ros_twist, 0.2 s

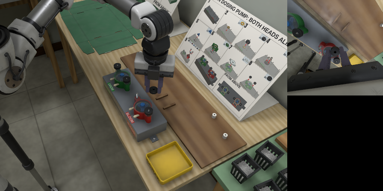R 634 -154 141, 0 0 -100, 82 -57 0, 26. Base. Camera 350 -630 706, 32 60 -73, 89 -46 0

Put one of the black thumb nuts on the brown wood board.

twist: {linear: {x: 0.150, y: -0.124, z: -0.013}, angular: {x: -0.01, y: -0.01, z: -1.41}}
gripper: {position: 0.016}
cmd_vel: {linear: {x: 0.000, y: 0.000}, angular: {z: 0.00}}
